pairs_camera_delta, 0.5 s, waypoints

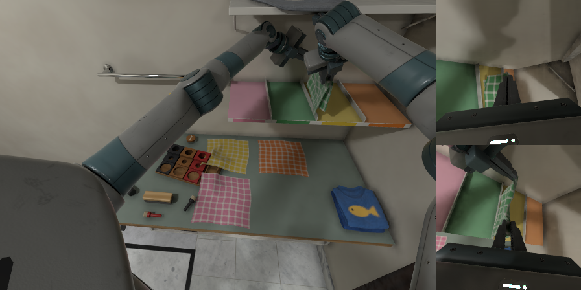R 363 -222 670, 40 15 90, 90 -25 -36, 12. L 376 -348 805, 87 7 50, 43 -61 -66, 2. Base. Camera 834, -3 -71 -71

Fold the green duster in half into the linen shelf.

R: position x=-5 y=+5 z=+10 rotation rx=+0.1 ry=+0.5 rz=-0.5 grip=-6 | L: position x=-3 y=+2 z=+3 rotation rx=+0.0 ry=+0.1 rz=+0.5 grip=-1 | base forward=+0 left=+0 turn_left=+0.0
